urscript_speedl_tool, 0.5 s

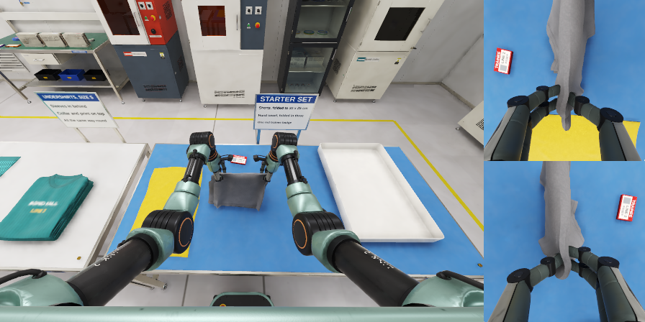R 103 681 479, -20 98 7, 1 -7 100, 1, tips 0 -9 143, 12 9 145, -12 10 145. L -92 681 482, 21 98 7, -1 7 -100, 5, tips 0 11 143, 12 -12 145, -12 -11 145. Base. Head 0 50. Camera 896, 0 77 64, 100 0 0

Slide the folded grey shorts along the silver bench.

speedl(in_tool([0.010, 0.088, -0.048, -0.28, -0.08, -0.06]), a=5) # right
rq_move(255) # right
set_thumb([0.000, 0.000, 0.000]) # right
set_index([0.000, 0.000, 0.000]) # right
set_middle([0.000, 0.000, 0.000]) # right
speedl(in_tool([0.010, -0.088, -0.047, 0.27, -0.09, 0.04]), a=5) # left
rq_move(255) # left
set_thumb([0.000, 0.000, 0.000]) # left
set_index([0.000, 0.000, 0.000]) # left
set_middle([0.000, 0.000, 0.000]) # left
set_base([0.000, 0.000, 0.000])
set_head([0.00, 0.00])
